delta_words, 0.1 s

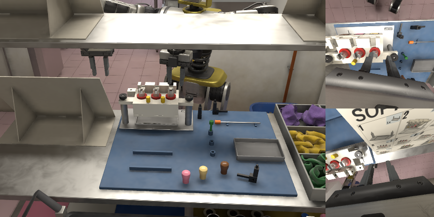R -240 526 1075, 0 100 0, -100 0 7, 36. L 40 561 1059, -1 100 -2, 95 0 -32, 36. Base. Camera 1637, -1 54 84, 100 2 0

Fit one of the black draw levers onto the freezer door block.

R right 0 L right 35 down 2 away 13 tipnear 2 ccw 3 B500500500
